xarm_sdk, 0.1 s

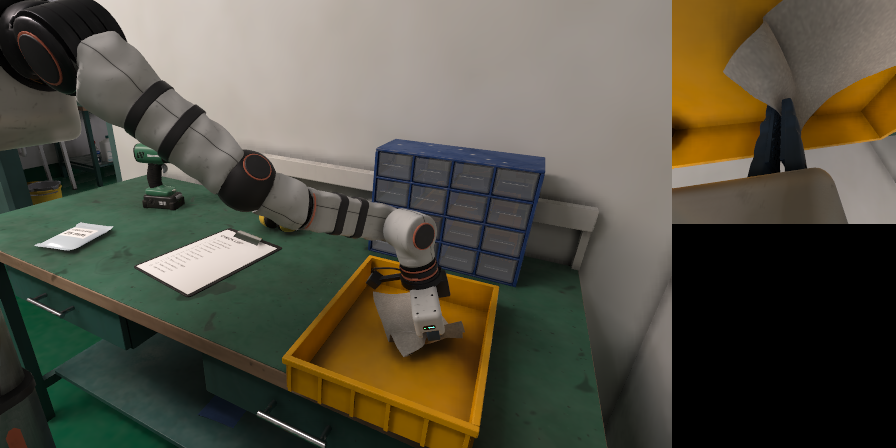R 347 -616 877, 16 -26 -95, 94 35 6, 6. Camera -260 -701 1329, 83 40 -39, 45 -89 4
arm.set_servo_cartesian([347.0, -615.6, 876.6, 176.3, 17.5, 109.3])
arm.set_gripper_position(50)

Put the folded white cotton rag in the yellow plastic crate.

arm.set_servo_cartesian([347.2, -615.1, 876.8, 176.2, 17.5, 109.2])
arm.set_gripper_position(2)
